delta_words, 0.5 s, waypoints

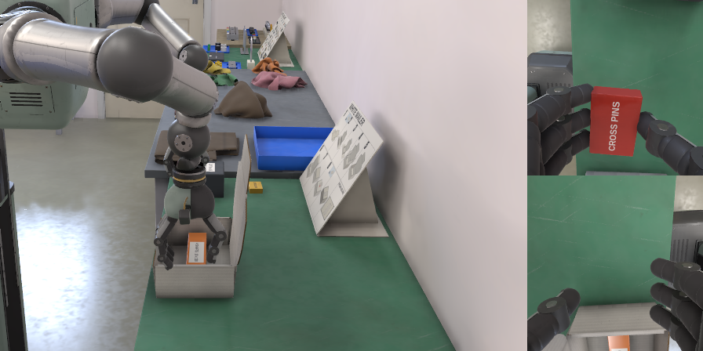R -116 590 1145, 1 100 0, -100 1 -8, 61, tips 0 -40 144, 23 38 146, 0 39 147, -23 38 146. L -185 638 1725, 0 100 0, 100 0 5, 34, tips 0 26 144, 23 -26 146, 0 -26 146, -23 -26 146. Base. Camera 758, 1 35 94, 100 -4 0

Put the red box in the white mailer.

R down 1 near 1 open 1t500499500i500500500m500500500r500501500 L right 42 up 10 near 203 ccw 1 close 15t500475489i500515496m500515496r500514496 B500500500
